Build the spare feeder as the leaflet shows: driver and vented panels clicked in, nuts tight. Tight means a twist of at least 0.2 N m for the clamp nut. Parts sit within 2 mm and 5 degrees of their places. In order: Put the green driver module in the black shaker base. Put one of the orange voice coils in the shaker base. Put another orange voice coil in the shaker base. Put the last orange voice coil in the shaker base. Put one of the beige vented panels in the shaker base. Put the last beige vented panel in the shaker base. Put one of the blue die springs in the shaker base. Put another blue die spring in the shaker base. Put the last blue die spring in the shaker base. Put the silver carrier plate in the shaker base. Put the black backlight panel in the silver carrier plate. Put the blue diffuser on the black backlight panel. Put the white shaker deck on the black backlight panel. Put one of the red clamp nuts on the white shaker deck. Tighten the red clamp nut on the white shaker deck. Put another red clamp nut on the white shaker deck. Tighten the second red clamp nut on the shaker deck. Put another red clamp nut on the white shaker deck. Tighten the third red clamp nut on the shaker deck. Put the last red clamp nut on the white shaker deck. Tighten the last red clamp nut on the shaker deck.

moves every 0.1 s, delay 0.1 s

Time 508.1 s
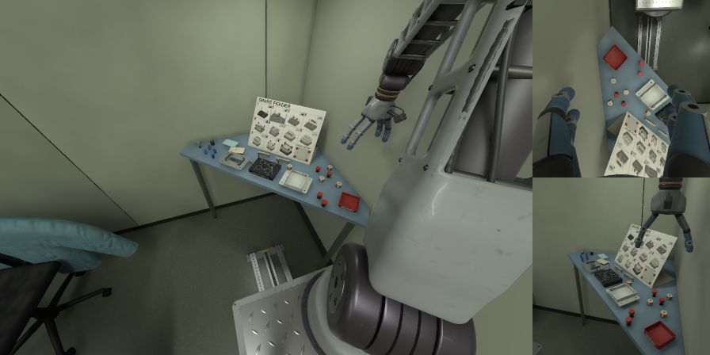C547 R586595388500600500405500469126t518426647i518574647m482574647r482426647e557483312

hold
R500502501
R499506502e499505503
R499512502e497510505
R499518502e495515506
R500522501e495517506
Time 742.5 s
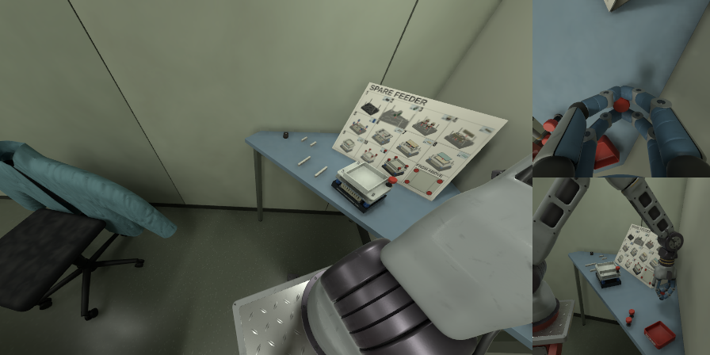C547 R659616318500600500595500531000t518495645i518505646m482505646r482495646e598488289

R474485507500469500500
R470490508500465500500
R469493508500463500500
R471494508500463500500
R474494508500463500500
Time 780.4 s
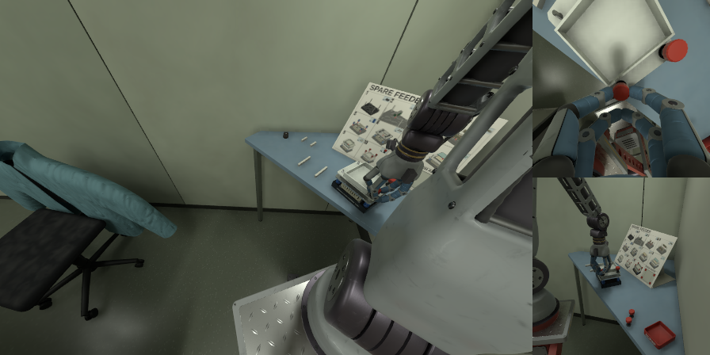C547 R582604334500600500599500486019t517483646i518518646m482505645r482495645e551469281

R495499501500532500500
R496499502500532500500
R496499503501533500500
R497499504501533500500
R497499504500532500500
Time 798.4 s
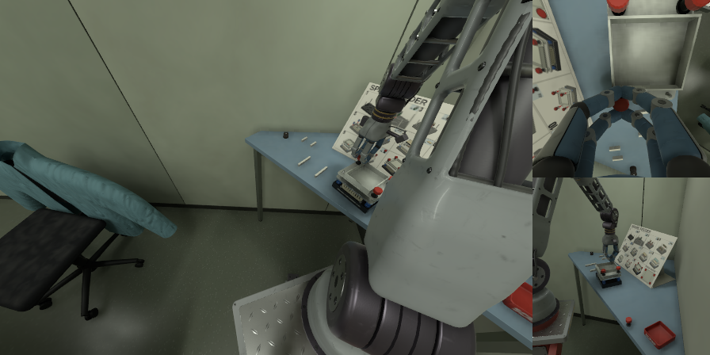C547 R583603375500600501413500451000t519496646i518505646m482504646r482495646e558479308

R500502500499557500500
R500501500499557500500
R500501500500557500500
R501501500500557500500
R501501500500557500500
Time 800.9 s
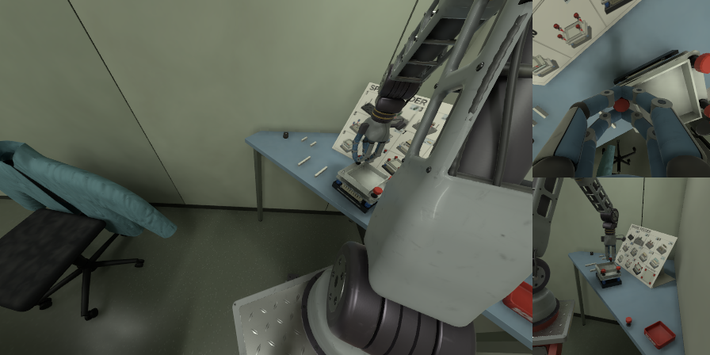C547 R583604375500600500506500400000t519496646i518505646m482504646r482495646e558479308

R500499500500513500500
Rt500519489i500471482m500472482r500528483
Rt500515492i500477487m500477487r500523488
R500500500500498500500t500516491i500476486m500476486r500524486
R500499500500489500500t500508494i500485491m500485491r500515491
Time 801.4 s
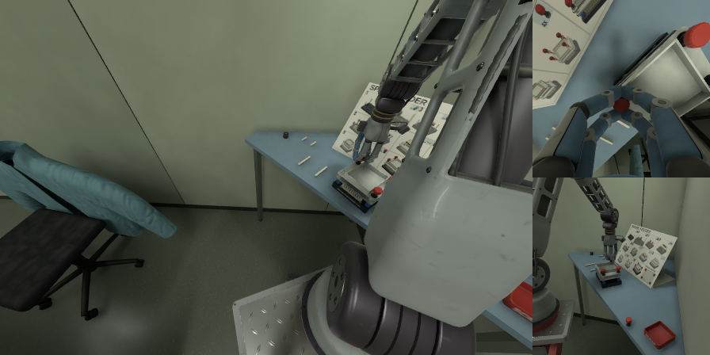C547 R583603375500600500485500401000t519495646i518505646m482505646r482495646e558479308

R500498500500476500500t500493499i500503498m500504498r500497498
R500498500500461500500t500484500i500516500m500517500r500484500
R500498500500451500500t500483501i500518501m500518501r500483501
R500498500500446500500t500488502i500515502
R500499500500444500500i500507501
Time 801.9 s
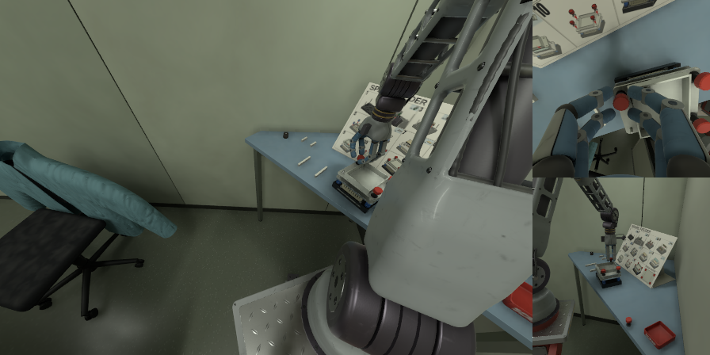C547 R583603375500600500545500411024t519479646i518519646m482519646r482481646e558479308

R500500499500444500500
R500500497500445500500
R501500496500445500500
R501501496500444500500
R503500497500444500500
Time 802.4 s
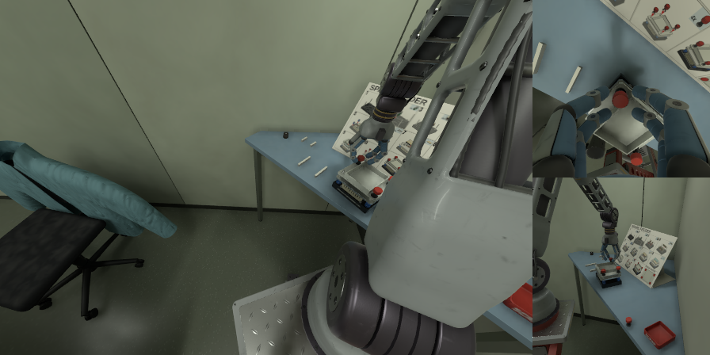C547 R583603374500600500600500491031t519476647i518523647m482523647r482477646e557478307

R504500498500444500500
R505500499500445500500
R505501500500445500500
R506500502500444500500
R506501504500444500500
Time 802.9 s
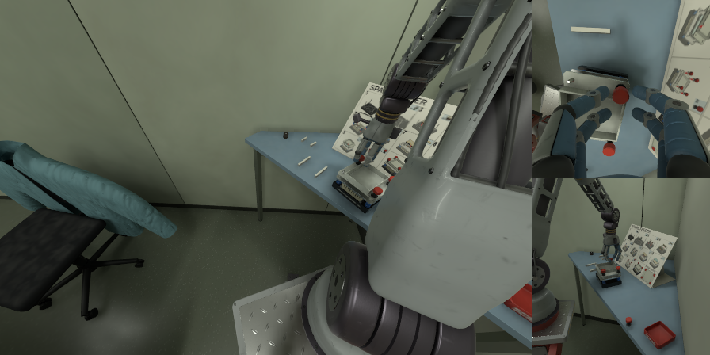C547 R586603374500600500560500580031t519476647i518523647m482523647r482477646e558478307

R505501506500444500500
R504501507500444500500
R501500508500444500500
R498499508500445500500
R496499507500445500500
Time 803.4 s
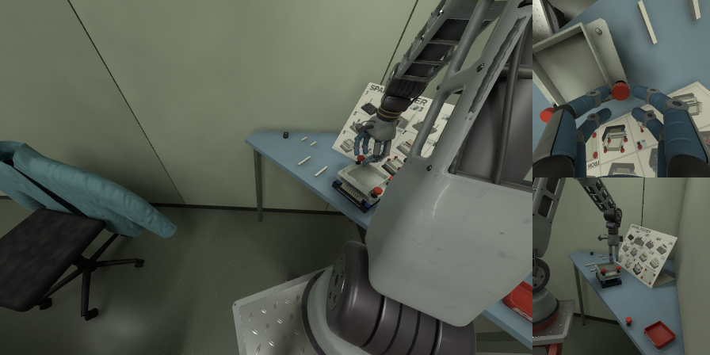C547 R587603377500600500464500593031t519476647i518523647m482523647r482477646e560480309

R495500507500444500500
R493500506500444500500
R492500504500445499500
R492499502500445499500
R491499500500444500500
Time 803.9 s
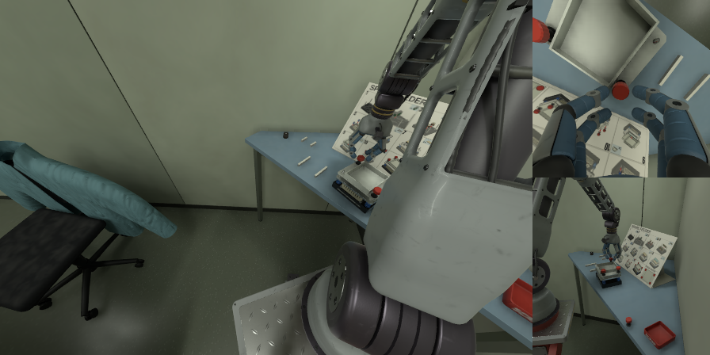C547 R584603380500600500402500519031t519476647i518523647m482523647r482477646e558480311

R492500498500444500500
R493502497500444500500
R493502496500445500500
R493502496500448500500
R496501497500467500500
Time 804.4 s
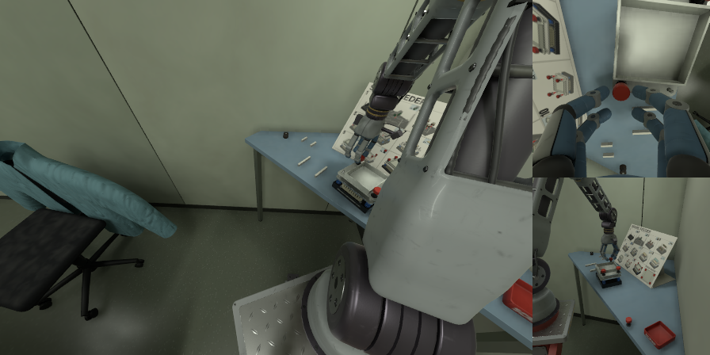C547 R580603378500600500432500427031t519476647i518523647m482523647r482477646e557480310

R499501499500487500500
hold
hold
R500499499t500503500i500498500m500498500r500501500
Rt500506500i500495500m500495500r500504500
Rt500506500
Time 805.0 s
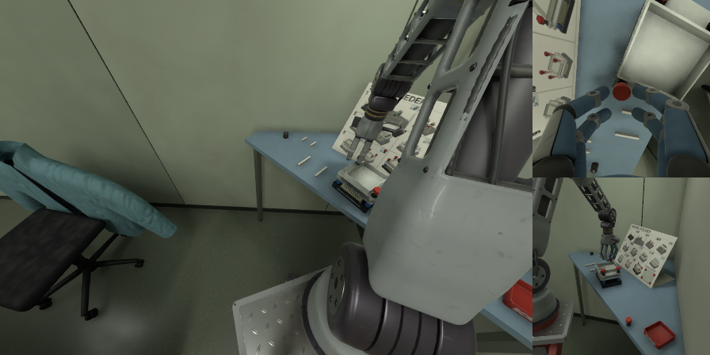C547 R579603378500600500448500415030t519477647i518523647m482523647r482477646e556479310

Rt500506500i500495500m500495500r500504500
Rt500501499i500498500m500495500r500504500
R501500500500504500500i500500499m500495500r500504500
R503500502500523500500m500497500r500504500
R506500505500544500500t500507498i500493498m500495498r500504498
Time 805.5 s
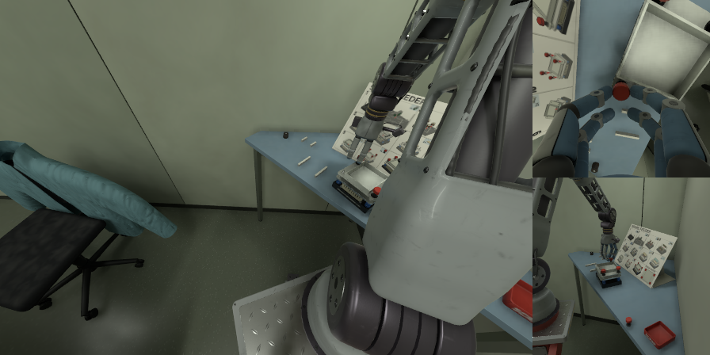C547 R580603378500600500446500416023t519481647i518520647m482516647r482483646e556479310

R507500506500555500500t500511497i500486496m500490496r500510496
R508500505500558500500t500514495i500481493m500486493r500513494
R509500502500558500500m500489495
R509500500500557500500m500494497
R509500498500557500500m500495498r500505498
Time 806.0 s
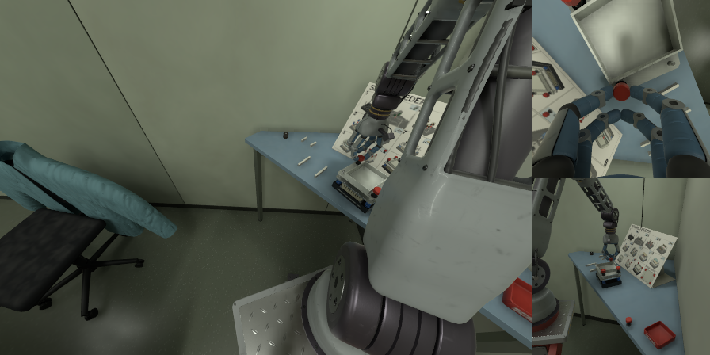C547 R583603380500600500400500493019t519483646i518519646m482505642r482493642e558480311

R508500497500558500500
R507500495500558500500
R506499494500557500500
R504499492500557500500
R503499492500558500500
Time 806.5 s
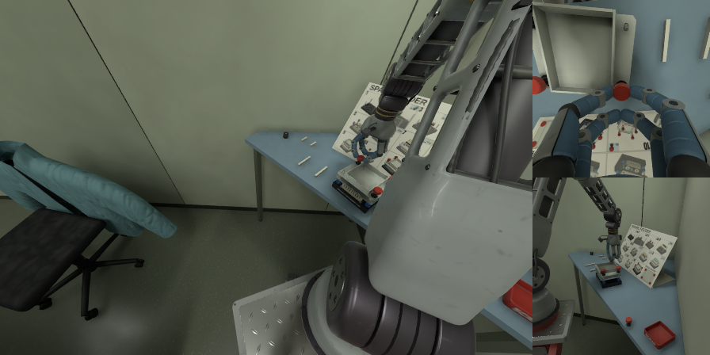C547 R587603378500600500444500583019t519483646i518519646m482505642r482493642e560480310

R501499491500558500500
R499499491500557500500
R497499492500557500500
R495499493500558500500
R494499494500558500500
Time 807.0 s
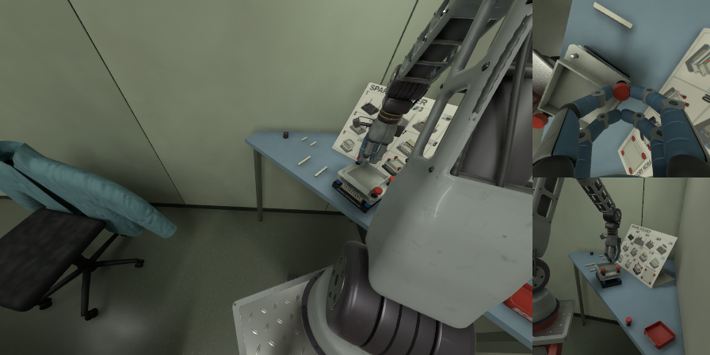C547 R587603373500600500543500590019t519483646i518519646m482505642r482493642e559479307

R493499495500557500500
R492499497500557500500
R492500498500558500500
R491500500500558500500
R491499502500558500500
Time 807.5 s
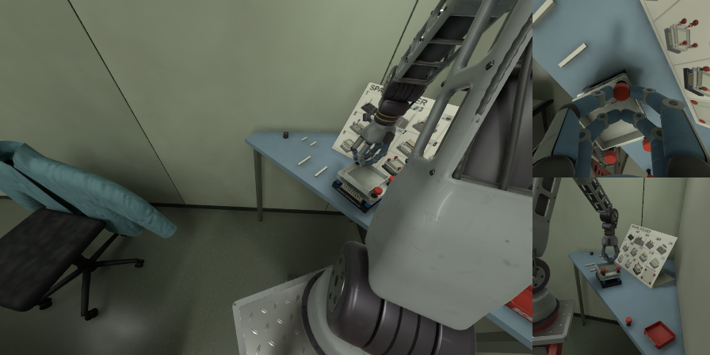C547 R583603371500600500600500508019t519483646i518518646m482505642r482493642e557478306

R492499503500557500500
R493500504500557500500
R495500506500558500500
R496500507500558500500
R498500508500558500500
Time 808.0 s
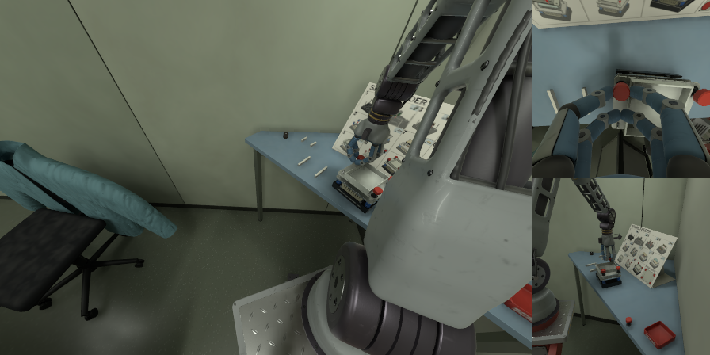C547 R579603373500600500557500418019t519483646i518518646m482505642r482493642e556478307

R499500508500554500500
R500500505500534500500
R500500502500513499500
hold
R500500500500500500500
